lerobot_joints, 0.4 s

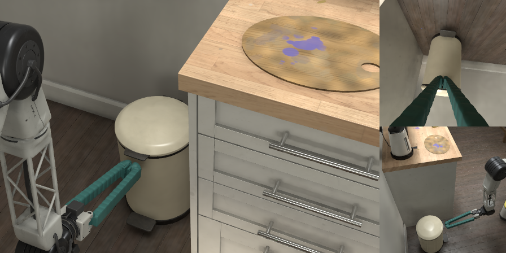R joints -54 72 120 9 -82 2, 706 780 326, 67 66 -34, -70 71 0, 0. Torso joints 185. Camera 510 -252 1564, 24 65 -72, 93 -36 -1
{"j1.pos": -53.8, "j2.pos": 72.1, "j3.pos": 119.7, "j4.pos": 8.6, "j5.pos": -81.8, "j6.pos": 1.7, "grip.pos": 0, "t1.pos": 185.2}

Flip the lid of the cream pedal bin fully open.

{"j1.pos": -53.5, "j2.pos": 71.9, "j3.pos": 118.5, "j4.pos": 8.3, "j5.pos": -80.3, "j6.pos": 1.5, "grip.pos": 0, "t1.pos": 185.2}
